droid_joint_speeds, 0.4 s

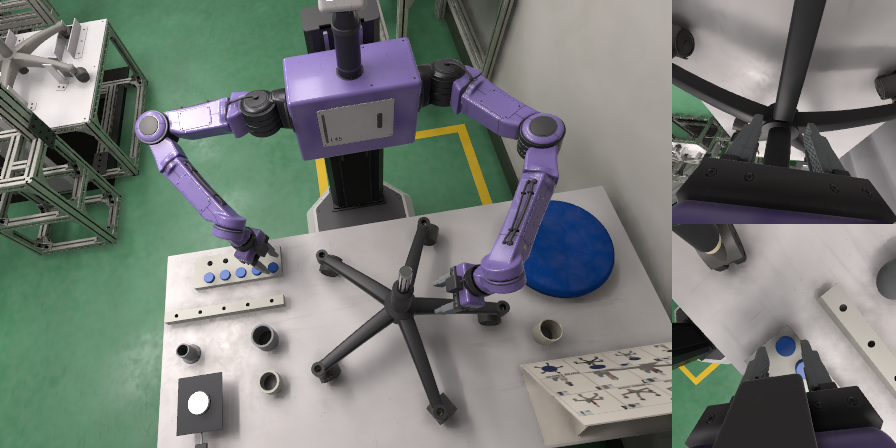R joints 95 98 65 132 -77 -69 -8, 367 -317 65, 15 26 -95, 87 -50 0, 46. L joints 99 37 77 74 -28 -87 -43, 588 131 198, -8 -48 -87, 99 -16 0, 58. Torso joints 654. Base. Camera 862 -68 1211, -45 -3 -89, 13 99 -9

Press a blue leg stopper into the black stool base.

[0.00, -0.01, 0.00, -0.01, 0.00, 0.00, 0.00, 0.51, 0.00, 0.00, 0.00, 0.00, 0.00, 0.00, 0.00, 0.38, 0.000, 0.000, 0.000, 0.000]
